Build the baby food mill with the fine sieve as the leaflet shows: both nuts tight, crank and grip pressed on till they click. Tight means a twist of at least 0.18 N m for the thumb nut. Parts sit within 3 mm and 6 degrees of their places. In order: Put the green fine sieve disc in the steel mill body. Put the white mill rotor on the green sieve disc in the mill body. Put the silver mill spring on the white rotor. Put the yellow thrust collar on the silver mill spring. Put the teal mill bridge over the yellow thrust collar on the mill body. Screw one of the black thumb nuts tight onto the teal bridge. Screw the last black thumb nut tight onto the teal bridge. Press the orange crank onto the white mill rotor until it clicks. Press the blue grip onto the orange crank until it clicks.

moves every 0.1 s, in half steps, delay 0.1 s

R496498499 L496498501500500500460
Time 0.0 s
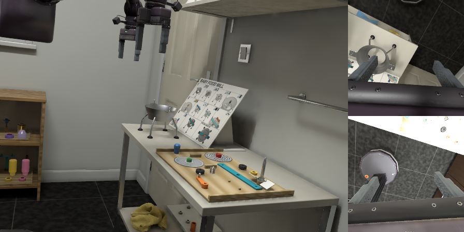C510 R481496518500600500569500427110e439411457 L451507622500600500431500573110e379430640

R495502497 L484506504500504500460
R491508496e497494505 L465516510500512500460e476492520
R486518493e491488504 L443528521500520498500e457478528
R478528486e490492500 L425536530500526498460e444472533
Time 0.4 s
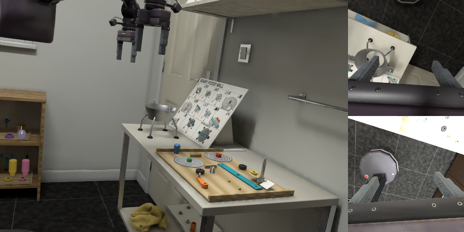C510 R481497517500600500569500427110e438411457 L446510624500600500436500577098e377429642

R475538481 L415542530498528500460e441488538
R472546478 L412544528498528500460e440502541
R471554474e499524480 L415546530500530500471e440512541
R469558472e497524480 L417544531500530500500
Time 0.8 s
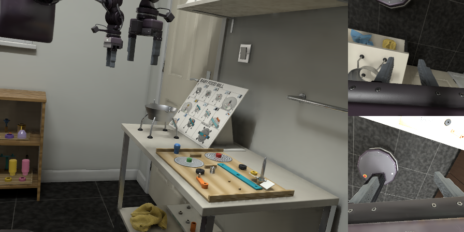C510 R475507513500600500569500427110e435412455 L428520630500600500454500589040e362426651

R469560472 L415544530500530500500
R467558471 L413544530500530500500
R467554473 L413546532500530500500
R467554475 L415546532500530500500e439514518
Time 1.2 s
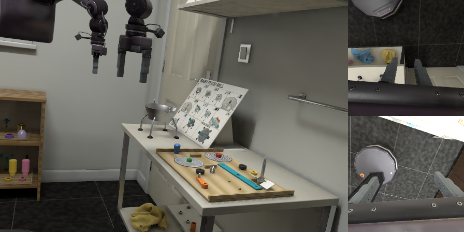C510 R469520506500600500569500427110e433415451 L409530637501600500476500597033e347429659

R472548478 L420542529500528502500e439522518
R477540479 L428538527500526500500e434536517
R482530484 L437534523500522500500e440540514
R488520491 L449524518502518500500e449538510
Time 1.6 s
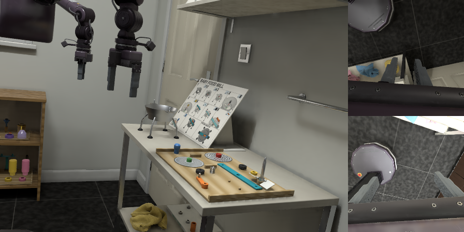C510 R464530502500600500569500427110e433416451 L394539642500600499495501600033e332435663

R492510494 L466516512502510500500e466526506
L486506503500504500500
L498500498
hold
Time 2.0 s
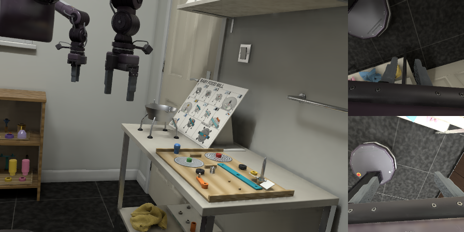C510 R463533501500600500569500427110e434416451 L387542645501600500504500600033e323441664

hold
hold
R496498501 L496498501
R494498499 L496498501
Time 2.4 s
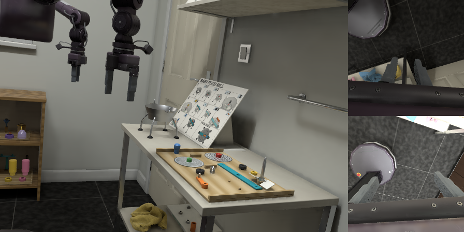C510 R463533501500600500569500427110e434416451 L387542645500600500504500600033e323441664

R496498499
hold
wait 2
R498492498 L496494499
R498480498e500484500 L496480499e502482500
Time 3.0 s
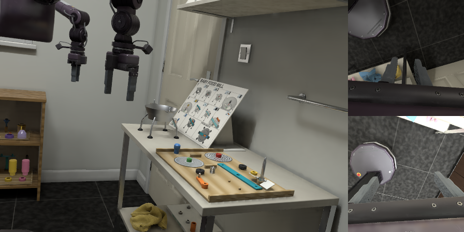C510 R463533501500600500569500427110e434416451 L387542645500600500504500600033e323441664

R496470501e504472501 L498468500e504468501
R496470501e508472500 L498470500e506468501
R498482498e506484501 L498482500
hold
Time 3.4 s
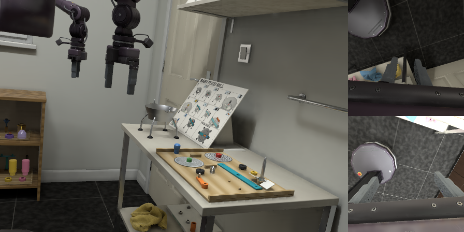C510 R462527501500600500569500427110e433410451 L387537645500600500504500600033e323435664

L498500498
hold
hold
hold
B501496497
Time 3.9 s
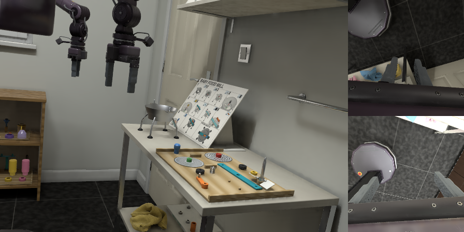C510 R463527501500600500569500427110e433410451 L387536645500600500504500600033e323434664

B503490491
R500500498 B506482485
B508475480
B510469475
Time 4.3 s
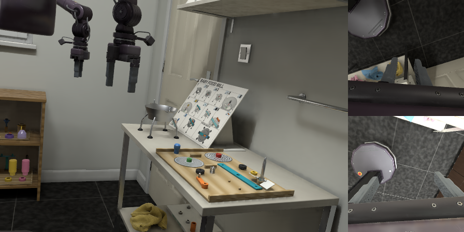C510 R464526496500600500567500426110e435410447 L392536643501600500507500600033e330434662

B512464469
B513458464
B514453461
B515449458
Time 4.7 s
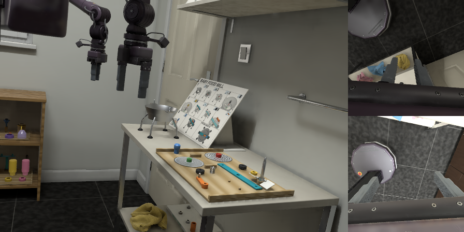C510 R474527481500600500561500421110e441410431 L414536632500600500514500599033e356434656

B516445454
B517442451
B518439450
B518438449
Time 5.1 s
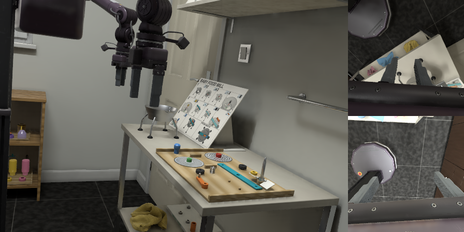C510 R487527448500600500548500412110e446409407 L451536607500600500529500596033e394434641

B518437448
B518437447
B518438448
B517441450
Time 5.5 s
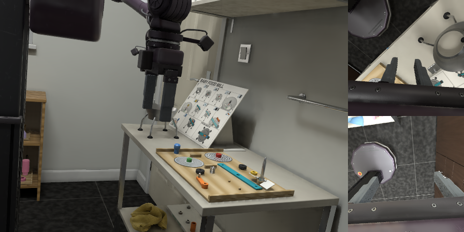C510 R496527412500600500533500406110e449409378 L486536575500600500545500590033e435434618

B517443453
B516446455
B515449457
B514454461
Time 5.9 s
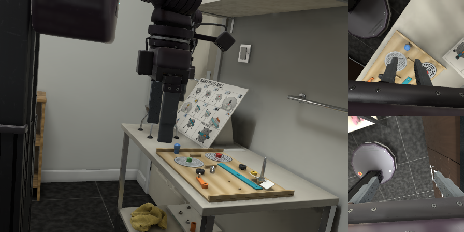C510 R498527378500600500519500402110e447409352 L512536540500600500557500582033e469434591

B513459466
B511465471
B509471475
B507477481
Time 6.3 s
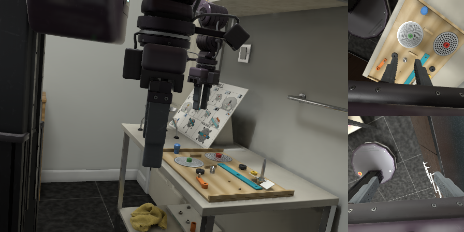C510 R497527353500600500508500400110e443409333 L529536513500600500566500575033e490434568

B505483486
B503490492
hold
hold
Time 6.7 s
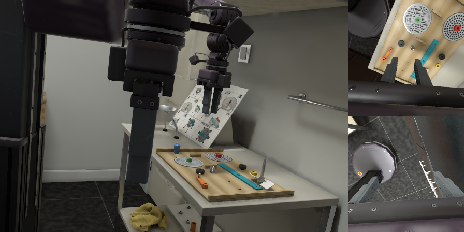C510 R495527343500600500503500400110e440409325 L534536501500600500569500572033e499435558

hold
L498500500
L499502494500502500500
L500508492498506500500e504516501
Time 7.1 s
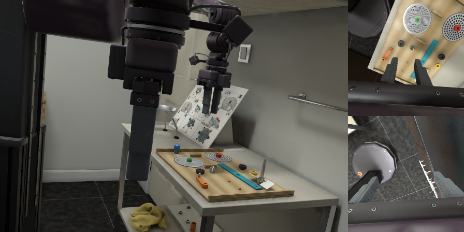C510 R495527344500600500503500400110e440409325 L534536502500600499569500572033e499434558

L500516492496508499500e499528506
L499522494494510499500e496532509
L499526494493512497500e496538509
L499530496491512498500e491544512
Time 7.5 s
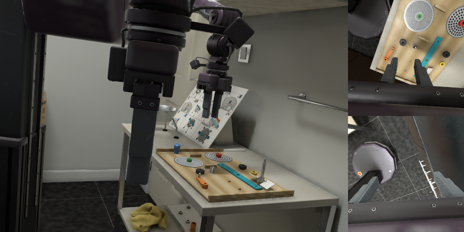C510 R495527343500600500503500400110e440410325 L535540500500600497573502568033e499439559

L498536498493512497500e489550513
Re504502499 L497540503493514497500e484552512
L496542511495514497500e478550513
L492544520497512497500e473550515
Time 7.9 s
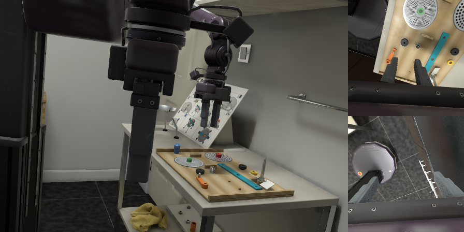C510 R495527343500600500503500400110e441409325 L535548499501600491580504560033e496450562

L490544527500512498500e472546513
L487544534502512498500e468546512
L485544540503510497500e466538512
L482542545506510499500e466530512
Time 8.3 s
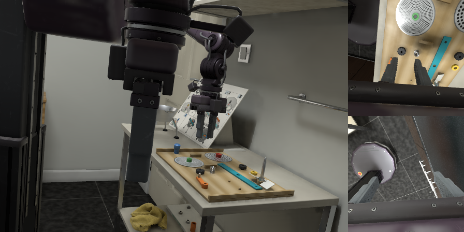C510 R495527343500600500503500400110e441409325 L533558505502600491585503552033e490460565

L480538548506508501500e467526510
L478534548506508501500e469520509
L480530546508508500500e473516508
L482522537506506501500e479512505
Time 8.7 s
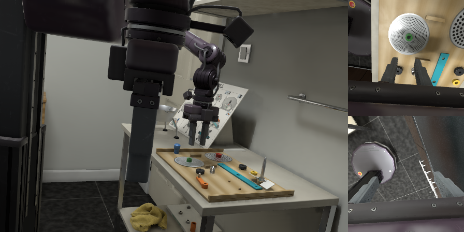C510 R495527343500600500503500400110e441409325 L529567515501600495589501546033e482466567

L484516530504504501500e482508504
L490510521504502501500
L494504510
hold
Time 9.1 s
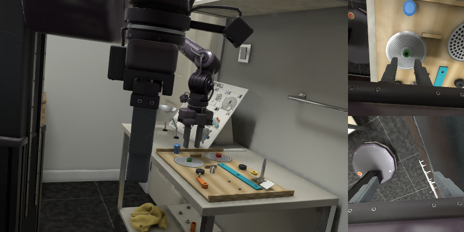C510 R495527343500600500503500400110e441409325 L526571522500600500590500543033e478468568

hold
hold
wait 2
L499500496
hold
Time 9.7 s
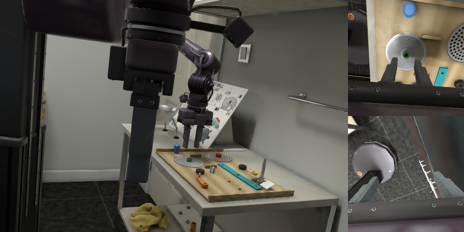C510 R495527343500600500503500400110e441409325 L525571522500600500590500543033e478468568

hold
L498512500
L498528502
L498540502
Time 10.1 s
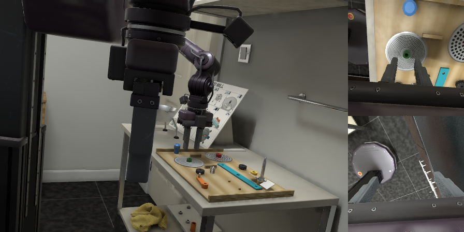C510 R495527343500600500503500400110e441409325 L525573522500600500590500543033e478469568

L500542502
L498536500
L498526500
L498512500
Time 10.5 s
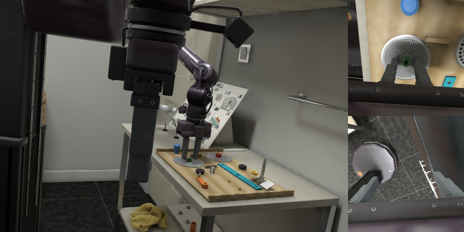C510 R495527343500600500503500400110e441409325 L526582522499600500590501543033e480472566

L498502500
hold
L498500500500500498480
hold
L498498500
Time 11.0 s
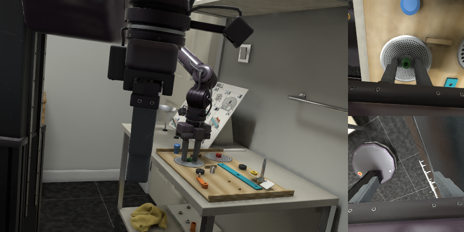C510 R495527343500600500503500400110e441409325 L526583522500600500590500543033e480473565

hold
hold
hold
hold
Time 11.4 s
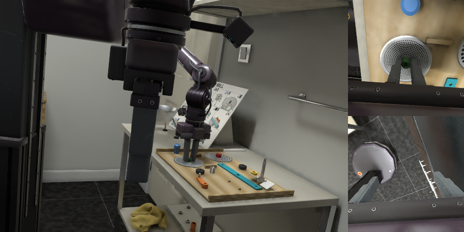C510 R495527343500600500503500400110e441409325 L526583522500600500590500543018e480473566

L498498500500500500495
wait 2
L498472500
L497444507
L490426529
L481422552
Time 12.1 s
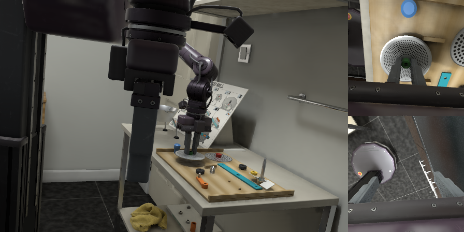C510 R495527343500600500503500400110e441409325 L525575523500600500590500543018e478470567

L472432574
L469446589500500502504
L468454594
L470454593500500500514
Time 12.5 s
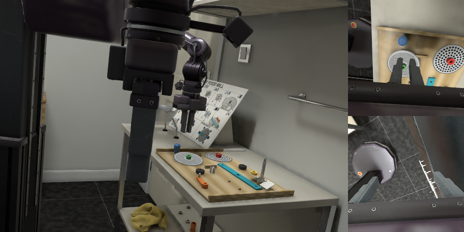C510 R495527343500600500503500400110e441409325 L519561540500600500590500543013e465458573

L468454594
L468454594
L468454594
L466454594500500500492
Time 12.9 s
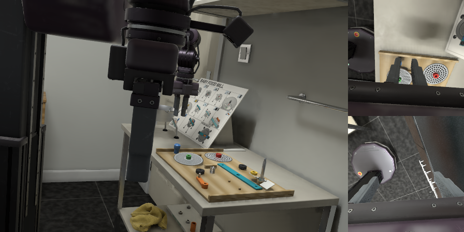C510 R495527343500600500503500400110e441409325 L512551561500600500590500543026e451447574

L467458596e453476492
L508512473e515512503
L521528430
hold
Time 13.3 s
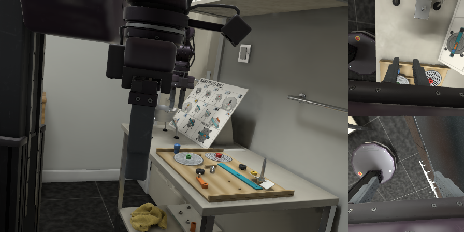C510 R495526344500600500503500400110e441409325 L510548566500600499591500542024e445443573

hold
hold
L503512479
L512526456
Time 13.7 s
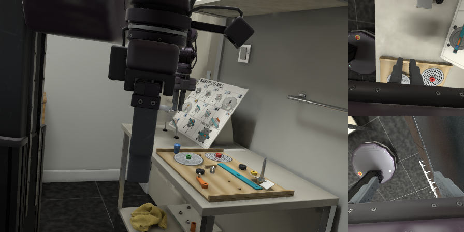C510 R495527343500600500503500400110e441409325 L511548566500600500590500543012e446443574

L520536436
L525544422500500500520
L526548416
L526546416
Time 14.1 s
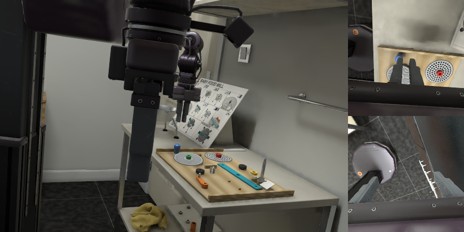C510 R495527343500600500503500400110e441409325 L516558551500600500590500543012e455450574

L524546418
L523544423
L519538432
L516530445
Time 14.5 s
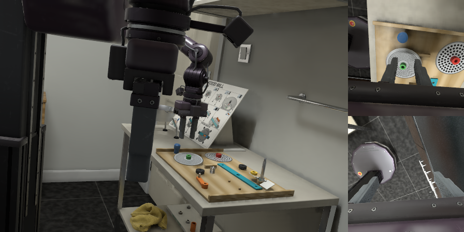C510 R495527343500600500503500400110e441409325 L522568533500600500590500543032e468462572

L511522460
L506514472
L501506487
hold
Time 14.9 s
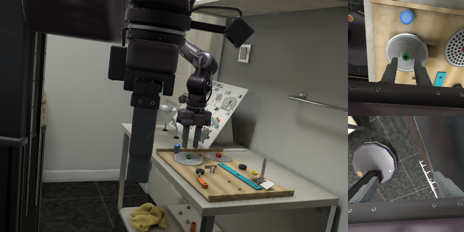C510 R495527343500600500503500400110e441409325 L525572525500600500590500543032e475468569

L498500500
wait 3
L498498502
hold
hold
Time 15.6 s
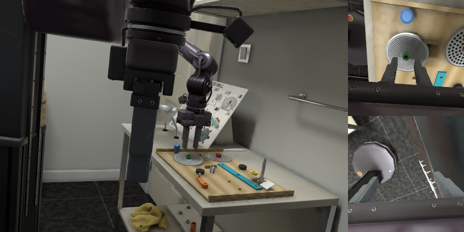C510 R495527343500600500503500400110e441409325 L525573525500600500590500543032e475469569

hold
L500510500507502496500
L500522500515502494500
L498528500515500494500
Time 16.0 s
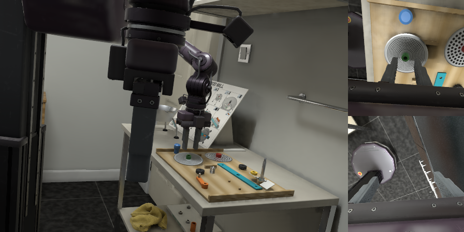C510 R495527343500600500503500400110e441409325 L525574525502600504591497542032e476469568

L498528500513500495500
L498526500509500496500
L498522500
L498512500500500500500
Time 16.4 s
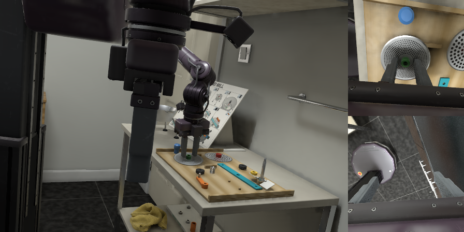C510 R495527343500600500503500400110e441409325 L525580525505599512590491542032e479474566

hold
hold
L498498500500500500480
hold
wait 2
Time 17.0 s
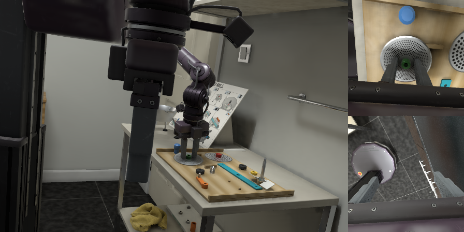C510 R495527343500600500503500400110e441409325 L525581525504599512591491542032e479474565

hold
hold
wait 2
L498472500492500502500
L497444503486502503500
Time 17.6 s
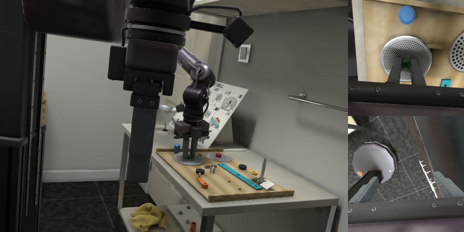C510 R495527343500600500503500400110e441409325 L525581525504599512591491542017e479474565

L490428521485502506500
L481422543485500506500
L474432567
L470448585496500501500
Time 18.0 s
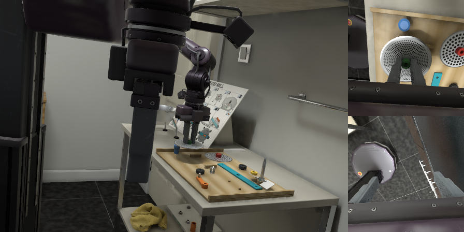C510 R495527343500600500503500400110e441409325 L524569528501600503591498541017e471464571

L470454591
L468456594
L468456594
L470456593
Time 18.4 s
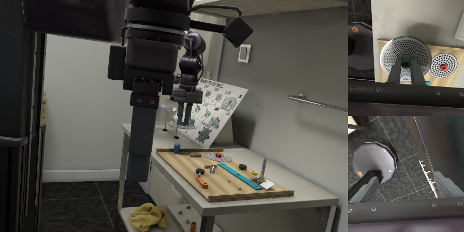C510 R495527344500600500503500400110e441409325 L516556550501600499591500542017e456451574

L470456593e448464496
L468458592e455474494
L466462594
L467470596500498500500
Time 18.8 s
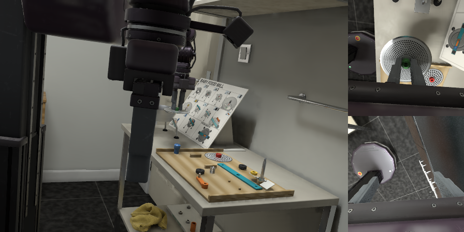C510 R495527343500600500503500400110e441409325 L510548568501600499591500542017e444442573

L467484598
L468494600
L468506600
L468514594
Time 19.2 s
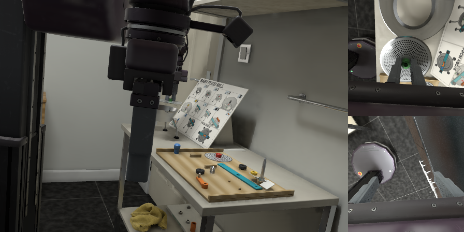C510 R495527344500600500503500400110e441409325 L502543592501600499591500542017e440438572

L471516580502500500500
L476512565
L484508547
L487506532
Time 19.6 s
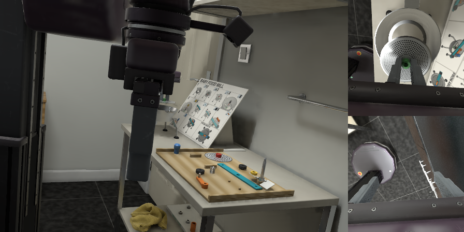C510 R495527344500600500503500400110e441409325 L496546611501600499591500542017e443440573

L493502514
hold
hold
hold
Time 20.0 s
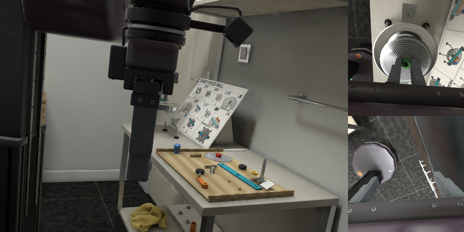C510 R495527344500600500503500400110e441409325 L494547615501600499591500542017e445441573

hold
hold
L497496497
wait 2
L500498498
hold
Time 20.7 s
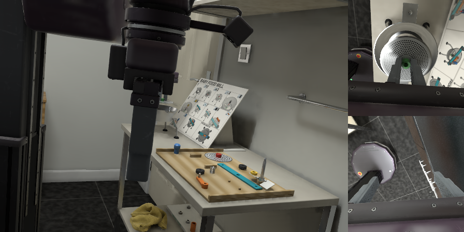C510 R495527344500600500503500400110e441409325 L494547615501600500591500542017e444440573

L500506498
L497520497
L497532497500500502500
L498536498
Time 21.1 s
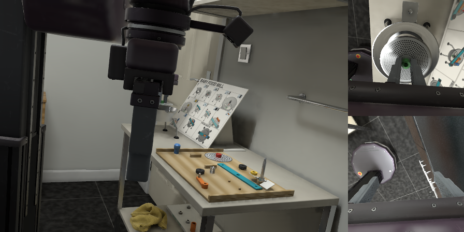C510 R495527344500600500503500400110e441409325 L494550615500600499591500542017e445441573

L500536498
L499536496
L498534498
L498536498
